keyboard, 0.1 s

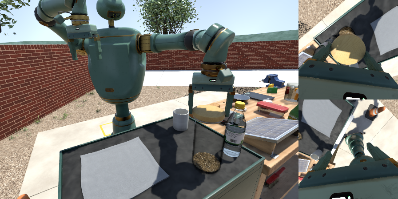R -265 39 643, 0 100 0, -96 0 28, 110. L 184 207 435, 0 100 1, -96 0 28, 98. Camera 420, -1 35 94, 100 4 0

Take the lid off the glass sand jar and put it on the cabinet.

L> a16 r1 w10 x10
